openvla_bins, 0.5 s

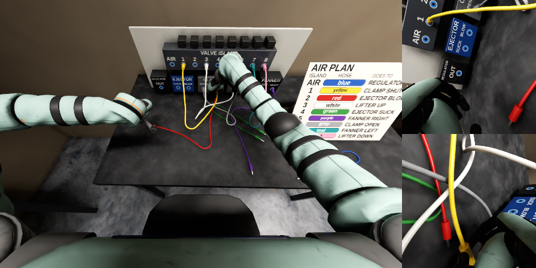R 82 -215 686, 35 6 93, -93 16 34, 3, tips 16 28 90, 15 48 91, 5 38 52. L -228 -76 546, -40 35 85, -24 85 -47, 14, tips 14 -21 91, 14 -58 92, 5 -37 62. Base. Head 0 52. Camera 519, 0 -52 -85

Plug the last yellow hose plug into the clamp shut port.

129 124 131 133 127 126 0 127 123 131 126 132 131 128 128 128 128 128 128 128 128 128 44 128 128 128 128 128 128 128 128 128 128 128 128 128 128
